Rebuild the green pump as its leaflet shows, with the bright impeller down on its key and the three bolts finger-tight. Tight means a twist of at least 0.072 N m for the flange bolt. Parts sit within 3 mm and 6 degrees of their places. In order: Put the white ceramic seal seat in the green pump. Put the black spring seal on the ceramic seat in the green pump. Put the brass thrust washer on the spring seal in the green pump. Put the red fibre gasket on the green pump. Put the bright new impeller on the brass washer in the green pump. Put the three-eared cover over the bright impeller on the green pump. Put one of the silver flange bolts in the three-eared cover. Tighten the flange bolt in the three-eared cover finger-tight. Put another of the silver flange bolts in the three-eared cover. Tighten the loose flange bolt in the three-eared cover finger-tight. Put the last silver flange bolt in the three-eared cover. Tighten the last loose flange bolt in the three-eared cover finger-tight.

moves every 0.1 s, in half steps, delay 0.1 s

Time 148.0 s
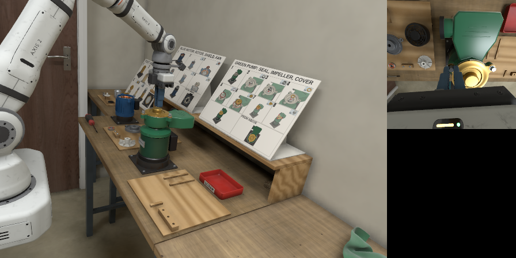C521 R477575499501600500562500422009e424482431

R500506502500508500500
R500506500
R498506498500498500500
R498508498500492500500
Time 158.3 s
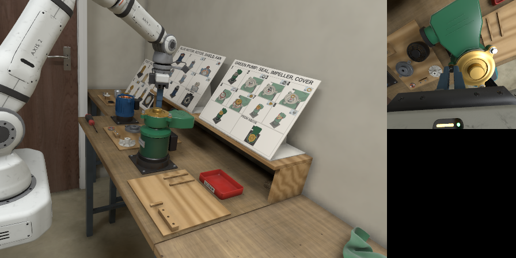C521 R477576499500600501510501401009e425482431

R502500498500618498500
R502500498500620498500
R502500498500620500500
R502498498500620500500
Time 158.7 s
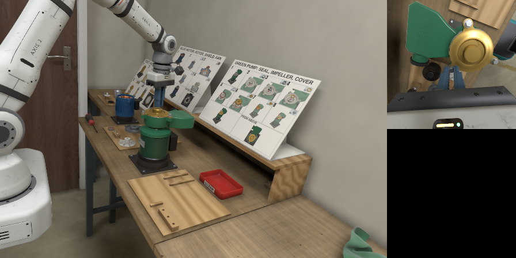C521 R477576499501600501435501424009e425482431

R500498498498620498500
R500498498498620498500
R500498498500620498500
R500498498500620500500
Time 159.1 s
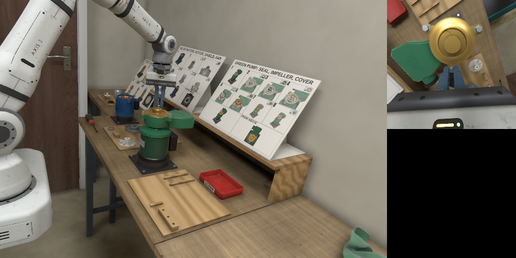C521 R477576499501600500400501496009e425482431

R500498498500618500500
R500498498500618498500
R500498498500618498500
R500498498500618498500
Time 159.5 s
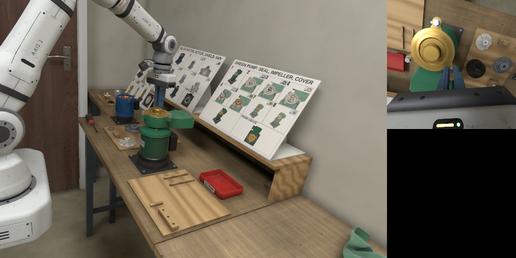C521 R477576499501600500429501571009e425482431

R500498498500618500500
R500498498500620498500
R500498498500620498500
R500498498500618498500
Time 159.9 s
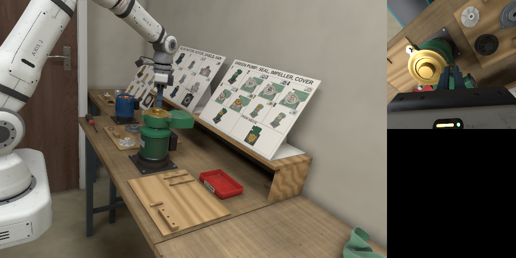C521 R477576499500600499504501600009e425482431

R500498498500618500500
R500498498500618498500
R500498498500618498500
R500498498500618498500
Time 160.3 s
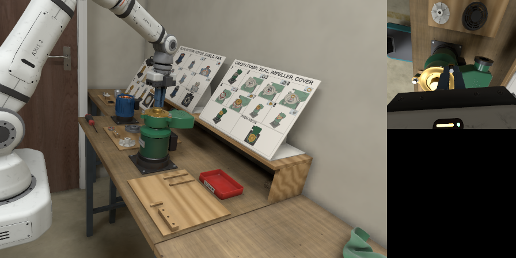C521 R477576499499600500582501558009e425482431

R500498498500618498500
R500498498500616498500
R500498498500596498500
R500498498500574500500
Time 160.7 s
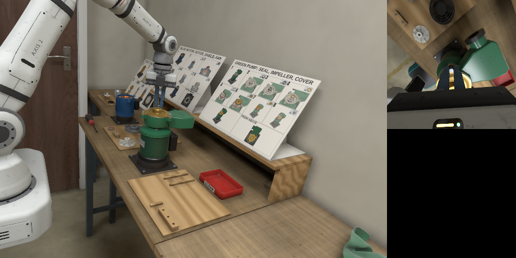C521 R477576499499600500600501491009e425482431

R500498498500548500500
R500498498500528500514
R500498498500504498507
R500498498500482500500
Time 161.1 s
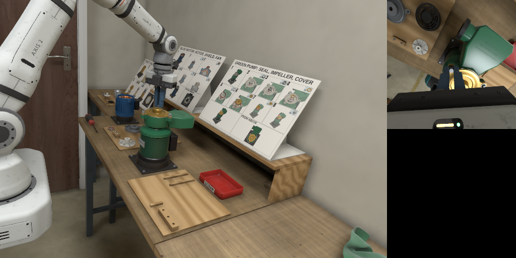C521 R477576499499600500592501462012e425482431

R498498500500448500500
R500500502500420500500
R500500500500398500500
R500500500500386502500
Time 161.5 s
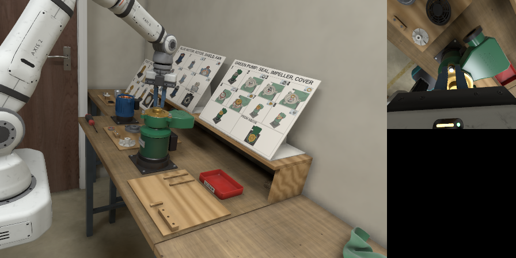C521 R477575499500600500600500501016e425482431

R500500500498380502500
R500500500500380502500
R500500500500380502500
R500500498500378500500
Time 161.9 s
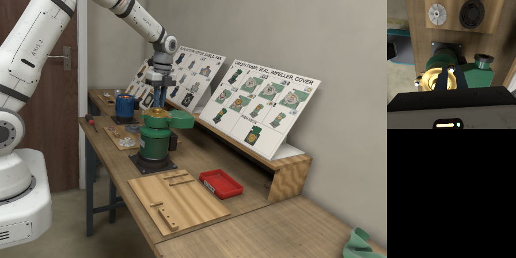C521 R477576499499600500567501574016e425482431

R500500500500378500500
R500500500500378500500
R500500500500380502500
R500500500498380502500
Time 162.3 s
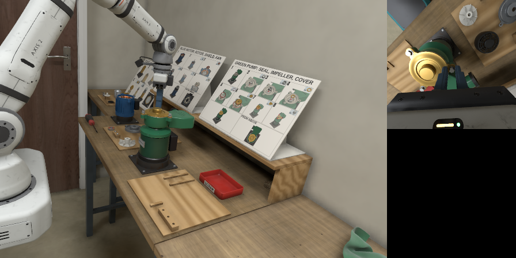C521 R477576499500600500479500598016e425482431

R500500500498380502500
R500500500500378500500
R500500500500378500500
R500498500500380500500
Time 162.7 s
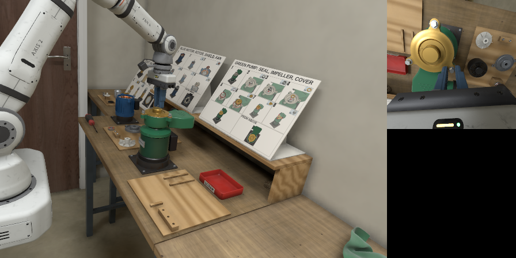C521 R477576499501600500413501550016e425482431

R500500500500380502500
R500500500500380502500
R500500498500378502500
R500500500500378500500
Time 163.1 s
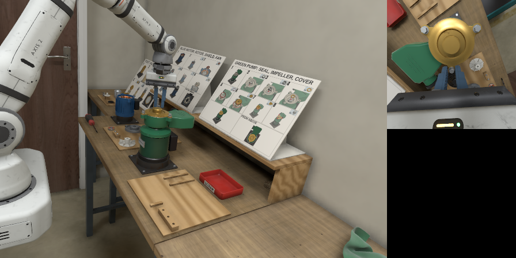C521 R477576499500600500402500480016e425482431

R500500500500380500500
R500500500500380500500
R498500500500380502500
R500500500500384502500
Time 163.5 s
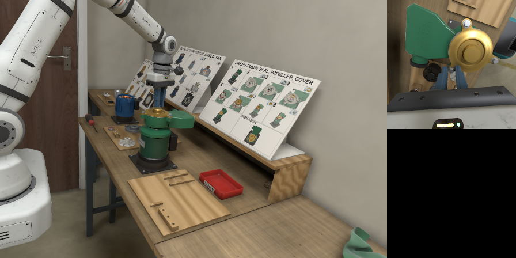C521 R477576499500600501450501414016e425482431

R500498500500406500500
R500498500500434500484
R498498500500462500500
R500500500500480500500
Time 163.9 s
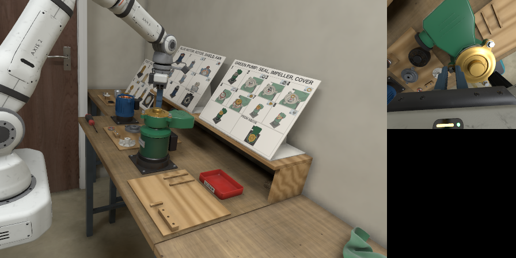C521 R477576499500600501506501400016e425482431

hold
hold
hold
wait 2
R500500498500538500500
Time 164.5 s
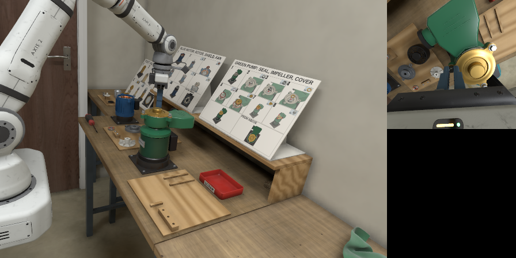C521 R477576499500600501512501401009e425482431

R500500498500578500500
R500500498500606498500
R500500498500616498500
R500500498500622498500
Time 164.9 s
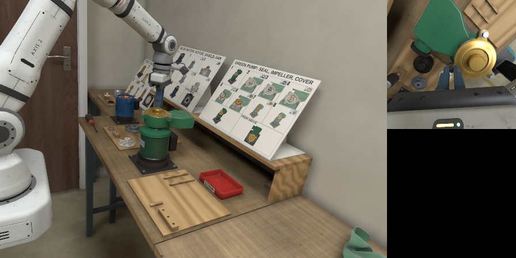C521 R477576499500600501469501405009e425482431

R500500498500622500500
R500500498500620500500
R500500498500620500500
R500500498500622498500
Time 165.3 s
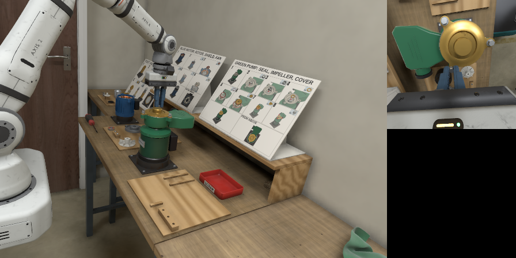C521 R477576499500600501405501469009e425482431

R500500498500622498500
R500500498500620498500
R500500498500620500500
R500500498500620500500
